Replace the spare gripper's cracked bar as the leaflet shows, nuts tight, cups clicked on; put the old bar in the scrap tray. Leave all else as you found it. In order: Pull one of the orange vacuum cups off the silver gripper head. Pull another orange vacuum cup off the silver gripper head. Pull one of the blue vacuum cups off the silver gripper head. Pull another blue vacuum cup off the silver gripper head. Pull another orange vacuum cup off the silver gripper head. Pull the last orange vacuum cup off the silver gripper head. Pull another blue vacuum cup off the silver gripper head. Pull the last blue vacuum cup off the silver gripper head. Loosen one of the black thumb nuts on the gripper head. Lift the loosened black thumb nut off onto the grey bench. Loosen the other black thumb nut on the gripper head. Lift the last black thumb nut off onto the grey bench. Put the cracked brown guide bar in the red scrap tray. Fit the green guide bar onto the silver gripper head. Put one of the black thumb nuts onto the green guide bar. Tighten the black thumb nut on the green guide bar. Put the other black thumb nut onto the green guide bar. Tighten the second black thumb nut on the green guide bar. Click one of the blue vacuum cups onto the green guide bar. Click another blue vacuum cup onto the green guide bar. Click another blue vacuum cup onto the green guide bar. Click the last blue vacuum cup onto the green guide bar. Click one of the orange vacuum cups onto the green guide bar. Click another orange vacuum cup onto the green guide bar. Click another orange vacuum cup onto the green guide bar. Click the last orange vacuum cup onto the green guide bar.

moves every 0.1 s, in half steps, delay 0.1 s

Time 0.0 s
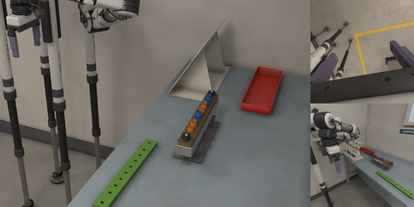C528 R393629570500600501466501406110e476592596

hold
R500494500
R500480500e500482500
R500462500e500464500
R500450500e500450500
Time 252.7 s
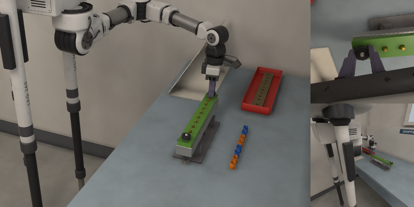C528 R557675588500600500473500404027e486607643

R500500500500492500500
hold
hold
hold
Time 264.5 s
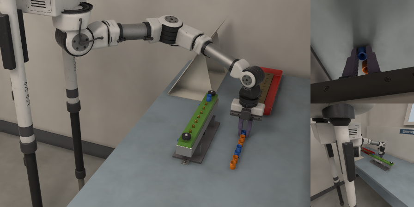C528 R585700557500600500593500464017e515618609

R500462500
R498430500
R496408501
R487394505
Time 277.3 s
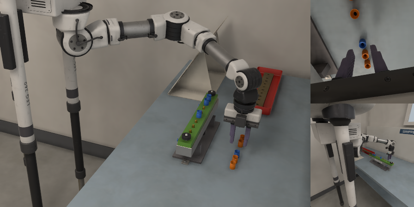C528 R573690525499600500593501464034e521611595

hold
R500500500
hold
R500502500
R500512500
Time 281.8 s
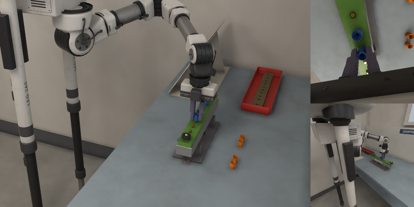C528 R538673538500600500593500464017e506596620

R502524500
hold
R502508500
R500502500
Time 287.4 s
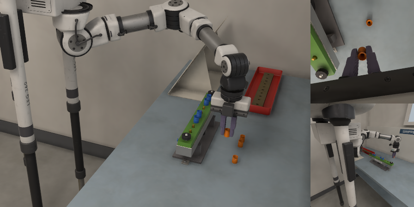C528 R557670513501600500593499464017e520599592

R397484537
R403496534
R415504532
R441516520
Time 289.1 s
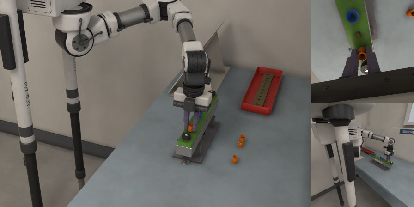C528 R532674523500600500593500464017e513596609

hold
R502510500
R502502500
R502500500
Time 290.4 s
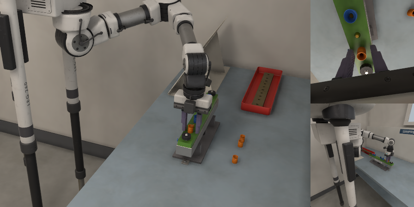C528 R532675522500600500593500464034e513597608

hold
R500488500
R502466500
R522452498
R556458493
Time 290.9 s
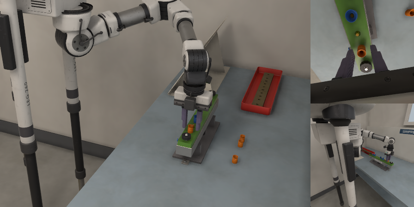C528 R532671522500600500593500464034e513595609

R587476488
R602492488
R604506487
R602522488
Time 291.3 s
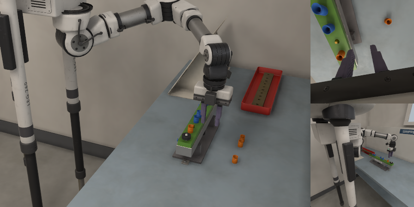C528 R549667520499600500593501464034e515595604

R593544487
R578568490
R556584493
R534588495
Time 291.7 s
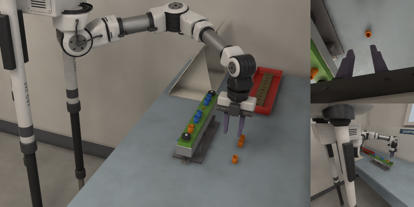C528 R566676518499600500593501464034e520602595

R518582498
R508572500
R502552500
hold
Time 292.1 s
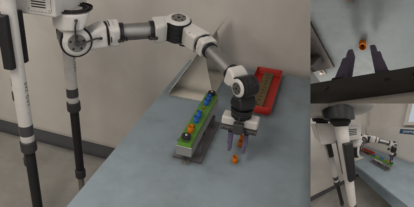C528 R570692517499600500593501464034e522611591

R500506498
hold
hold
R500516500
R500530502
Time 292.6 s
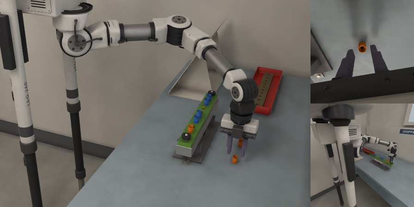C528 R570694517500600500593500464034e522613590

R500538502
R502530500
R500518498
hold
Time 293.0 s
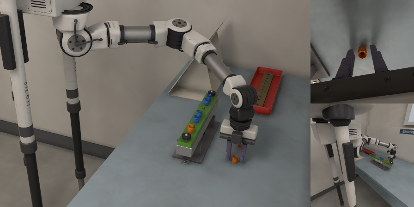C528 R570700517500600500593500464034e522616590

hold
R500500502
hold
R500500500500500500466
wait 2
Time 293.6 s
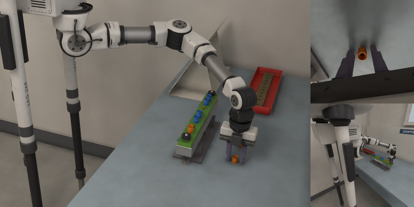C528 R570701517500600500593500464034e522617590

hold
hold
hold
R500486500
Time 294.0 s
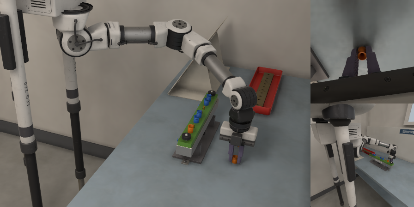C528 R570700517500600500593500464017e522617590

R500462500
R500430500
R496406501
R485394505
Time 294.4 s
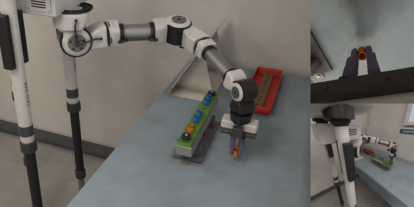C528 R570691517500600500593500464017e522613591

R470394512
R449408521
R426426527
R408452531
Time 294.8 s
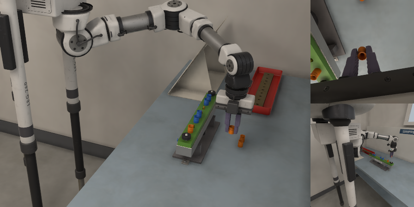C528 R562671520500600500593500464017e519601597

R399476535
R399494537498498502500
R407500533
R427510525
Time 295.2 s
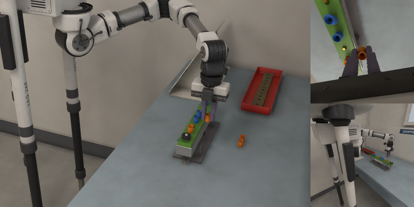C528 R543666527500600500593499465017e512594609

R454522515
R477526509
R490516502500500500500
hold
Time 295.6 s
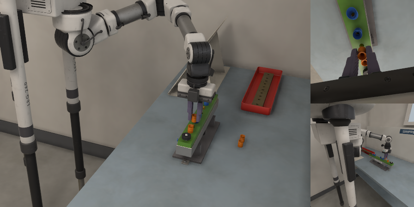C528 R535670530500600500594500465017e509594615

R500500500
hold
R502502500
R502508502
R502514502
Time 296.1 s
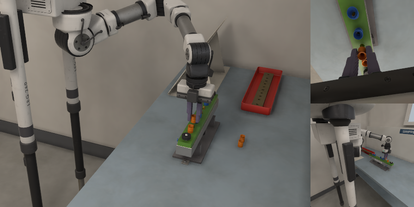C528 R535670530500600500594500465017e509594615

R502520502
R500520500
R500522500
R502524500
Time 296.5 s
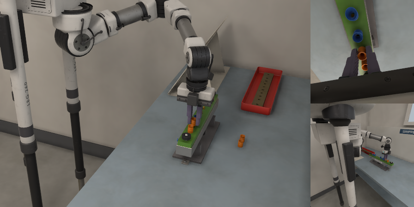C528 R535673530500600499594500465017e509596615

R502524500
R502518500
R502510500
R502504500
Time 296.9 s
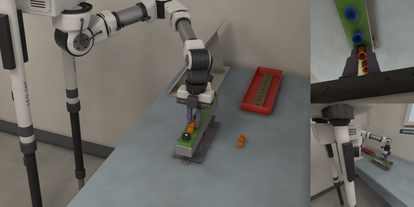C528 R535675530500600500594500465017e510596615

R502502500
hold
hold
R502502500500500500517
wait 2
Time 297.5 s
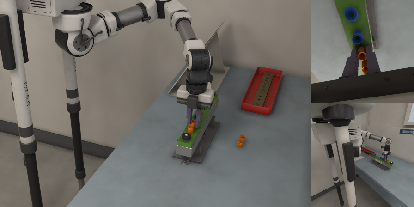C528 R535675530500600500594500465017e510596615

hold
hold
hold
R502484502
R507460503
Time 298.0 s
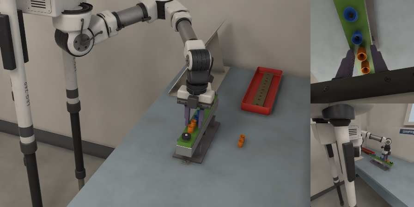C528 R535675530500600500594500465034e510596615

R530448508
R565460517
R597480525500500500500
R612494530
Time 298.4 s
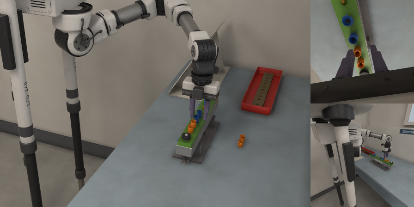C528 R541667532500600500594500465034e509593615

R614504530
R614514530
R606536528
R593562524
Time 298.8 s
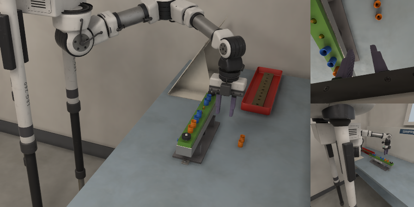C528 R563667537499600499593500464034e512597611

R569586519
R545596511
R524594505
R508582500
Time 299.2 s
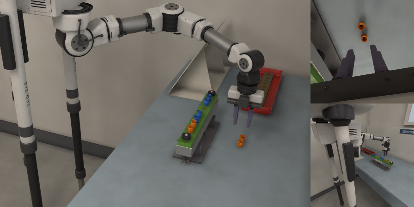C528 R578682541499600499594500465034e517607605

R502558500
R500530500
hold
hold
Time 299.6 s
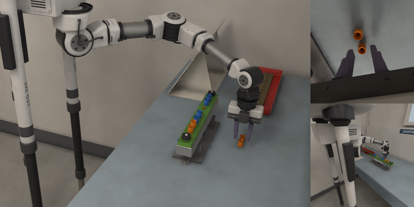C528 R579695541500600499593500464034e518614604

hold
R500514500
R498530500
R498536498
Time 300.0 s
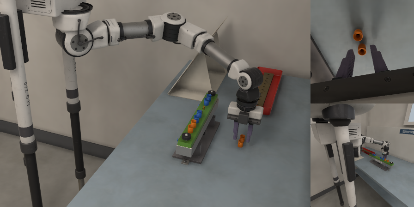C528 R579696541500600499593500465034e518614604

R498530498
R500518500502500500500
hold
hold
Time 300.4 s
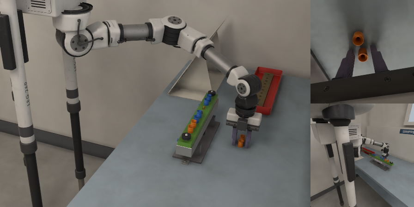C528 R579701541500600500593500464034e518617603

hold
R500500500500500500466
hold
hold
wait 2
